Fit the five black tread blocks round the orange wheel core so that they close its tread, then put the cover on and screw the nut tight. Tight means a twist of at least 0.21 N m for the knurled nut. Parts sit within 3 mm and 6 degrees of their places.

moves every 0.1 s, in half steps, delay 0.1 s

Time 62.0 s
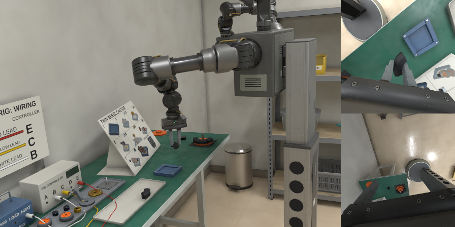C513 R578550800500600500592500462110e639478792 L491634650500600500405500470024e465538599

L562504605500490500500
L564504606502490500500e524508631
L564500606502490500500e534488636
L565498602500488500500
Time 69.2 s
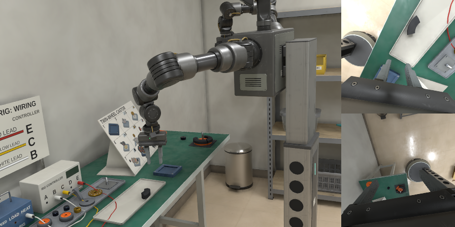C513 R578550800500600500592500462110e639478792 L466633589500600501401500513038e488533542

L462524398498516500500
L470542413500514500500
L481552445500512500500
L492548473500508502500
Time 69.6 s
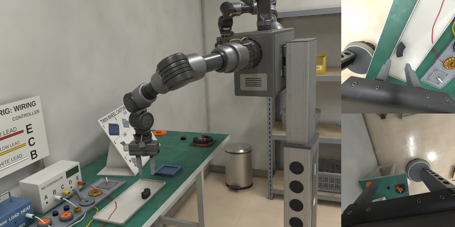C513 R578550800500600500592500462110e639478792 L459637570501600500403500522038e495534534

L499532496
hold
hold
hold
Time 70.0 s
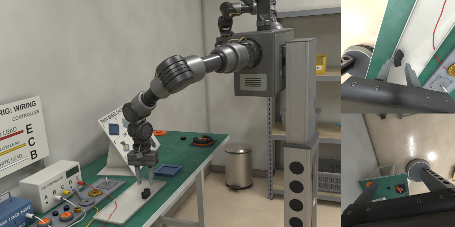C513 R578550800500600500592500462110e639478792 L458644566500600500403500526038e494536535

hold
hold
L500514498
L500528498
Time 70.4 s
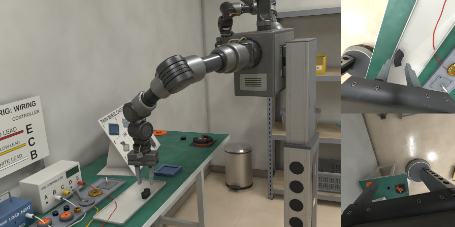C513 R578550800500600500592500462110e639478792 L458644566500600500403500526038e494536535

L500540498
L500540500500502500500
L500536498
L500528500
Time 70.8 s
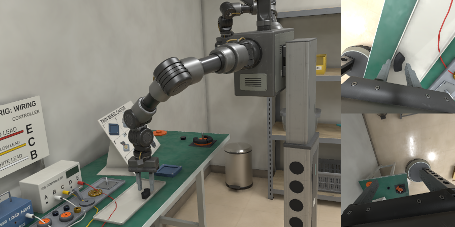C513 R578550800500600500592500462110e639478792 L458651566500600500403500526038e492538537

L500516500500500500500
hold
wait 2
L500500500500500500462
hold
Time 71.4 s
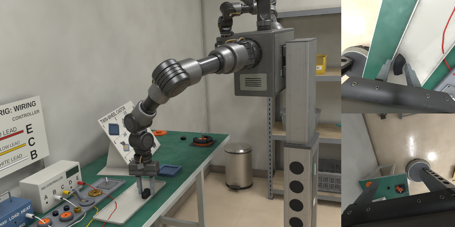C513 R578550800500600500592500462110e639478792 L458654566500600500404500526038e491539539

hold
hold
hold
hold
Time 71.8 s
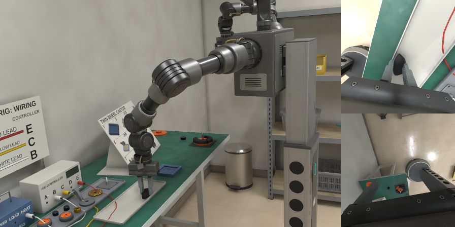C513 R578550800500600500592500462110e639478792 L458654566500600500404500526024e491539539

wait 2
L500480500
L500456500500496500500
L501428506500486500500
L504416513500474500500
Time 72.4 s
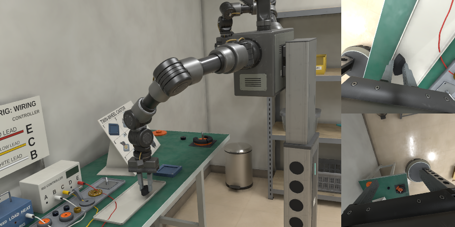C513 R578550800500600500592500462110e639478792 L458649566500600500403500525024e492538537

L512422530500468500500
L516440543500466500500
L516464545500472498500
L513480536500480498500
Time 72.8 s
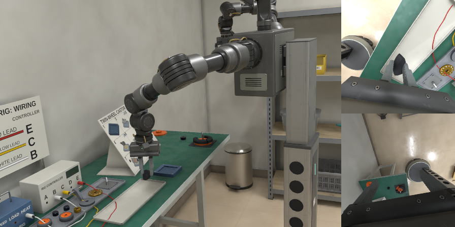C513 R578550800500600500592500462110e639478792 L460636572499600500400499505024e496535533

L507492519
L503496508500496500500
hold
L500500500
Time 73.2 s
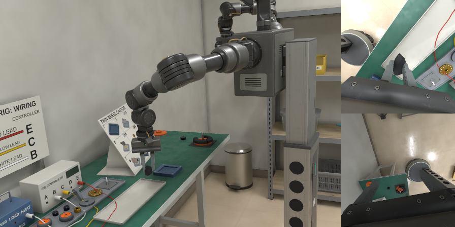C513 R578550800500600500592500462110e639478792 L461634575500600500400500498024e495534534

hold
L505500511500496500500
L514500530500490500500
L524500558500480500500e472496526
L535500582500470500500
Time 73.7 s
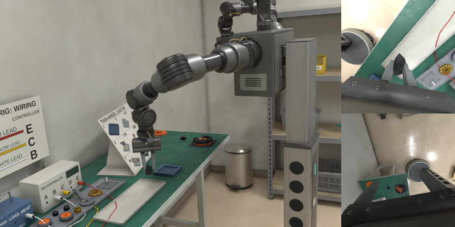C513 R578550800500600500592500462110e639478792 L462634577500600500400500495024e494534535

L541498600500464500500
L548500609500462500500
L547500613500460500500
L547502613500458500500e437504592
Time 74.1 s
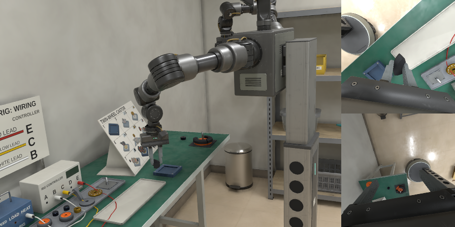C513 R578550800500600500592500462110e639478792 L470634595500600500403500474024e486534544

L547500613500458498500
L546500609500460498500
L545496611500460498500
L547496613500458500500
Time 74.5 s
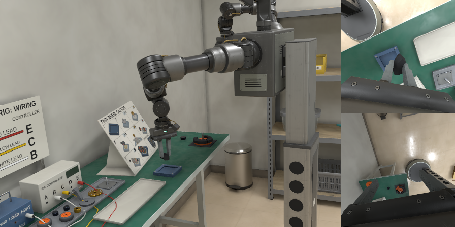C513 R578550800500600500592500462110e639478792 L478634616500600500414500449024e474536563

L545496613500458500500
L547498613500460500500e471508635
L547498613500460500500
L545500611500460500500
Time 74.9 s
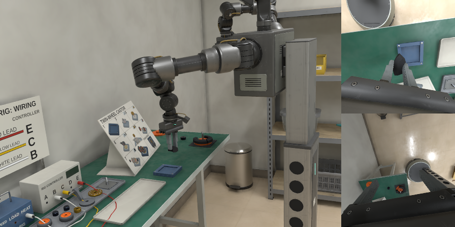C513 R578550800500600500592500462110e639478792 L487634638500600500431500428024e467538587

L545500611502458500500
L547498613502458500500e508502632
L547498611500458500500e515484637
L547500613500460500500
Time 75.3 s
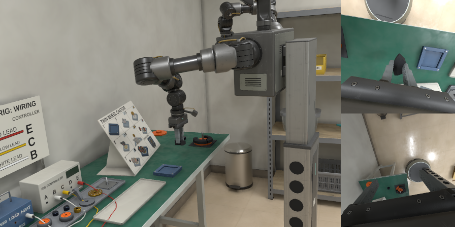C513 R578550800500600500592500462110e639478792 L496634659500600500452500412024e466540612

L547502615500460500500e533496628
L546502617500460500500
L545500615500460500500
L547500613502458500500
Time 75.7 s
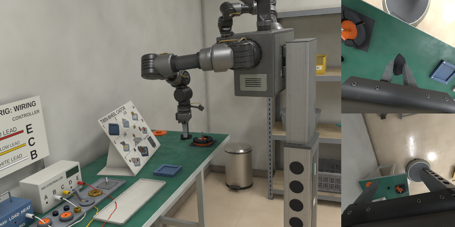C513 R578550800500600500592500462110e639479792 L504634681500600500477500403024e472538637

L547500611502458500500e557508601
L546498609502460500500e563490601
L543496613500460500500
L543498613500460500500
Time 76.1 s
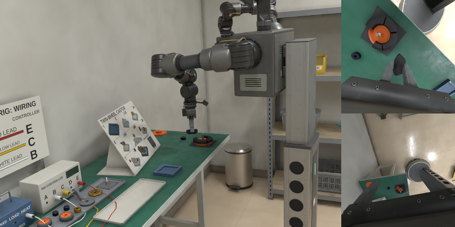C513 R578550800500600500592500462110e639478792 L513634702501600500504500400024e482540657

L542510607500462500500
L537534596502466502500e581530574
L527550570502474502500
L517554541
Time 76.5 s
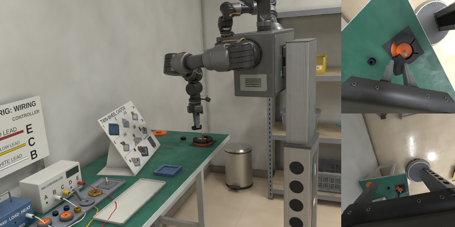C513 R578550800500600500592500462110e639478792 L521636723501600499529499404024e497542673

L506542515502494500500
L498524500
hold
hold
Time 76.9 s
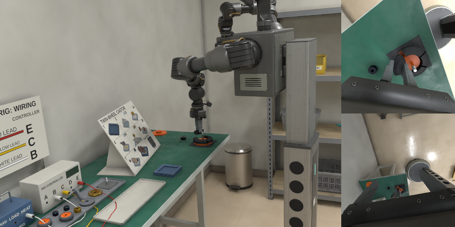C513 R578550800500600500592500462110e639478792 L523644728500600500536500407024e503548677

hold
hold
hold
hold
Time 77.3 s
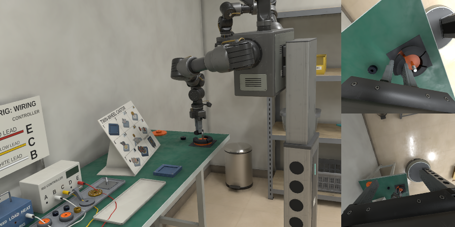C513 R578550800500600500592500462110e639478792 L523644728500600500535500406024e503548677

hold
L502514498500502500500
L504530501500504500500
L504536499
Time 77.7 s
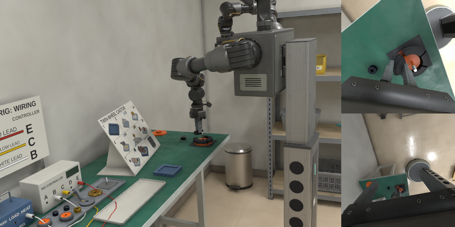C513 R578550800500600500592500462110e639478792 L523645728500600500535500406024e503548677

L500530498
L500522498
L500516498
L500512498
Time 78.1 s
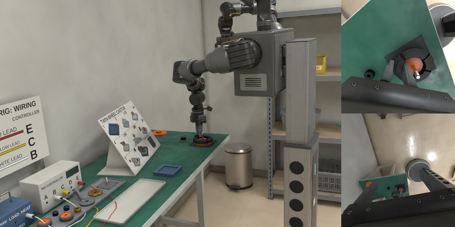C513 R578550800500600500592500462110e639478792 L524651728500600500534500406024e505553678

L501508496
hold
L500502498
hold
